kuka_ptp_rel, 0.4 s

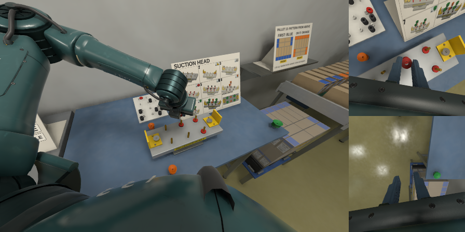R joints 120 73 -92 100 -76 115 -110, 391 -401 1162, 0 0 -100, 64 77 0, 29. L joints 112 31 -111 125 -111 73 96, 437 85 1011, 49 -2 -87, -3 -100 0, 21. Torso joints 410. Base. Head 15 46. Camera 107 21 1339, 67 18 -72, 26 -97 0

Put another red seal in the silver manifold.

R: PTP_REL {A1 -0.07, A2 -0.02, A3 -0.04, A4 0.09, A5 -0.02, A6 -0.10, A7 0.08}
L: PTP_REL {A1 -3.17, A2 -12.20, A3 0.03, A4 1.00, A5 -2.41, A6 5.27, A7 16.62}
L: GRIP(0.4)
SET_torso({t1 0.8})
